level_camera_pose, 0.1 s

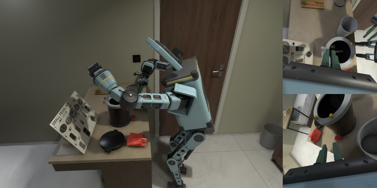R -50 667 1191, -35 71 -61, -50 40 76, 20. L -293 555 1099, 10 87 49, 98 1 -20, 7. Base. Camera 1773, -2 50 87, 100 5 0
R487667548465571439450540576020 L427639525510587549598501480007 B500500500

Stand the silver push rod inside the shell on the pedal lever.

L427644525510587549598500480000
